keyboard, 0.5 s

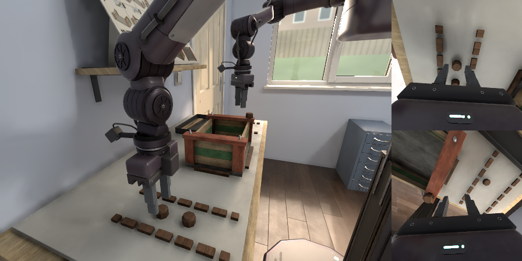R 184 161 757, 0 100 0, -23 0 97, 40. L -84 272 316, 0 100 0, 37 0 93, 40. Camera 323, -1 34 94, 100 3 0

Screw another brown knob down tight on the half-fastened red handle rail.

R> a11 f15 w45 q19
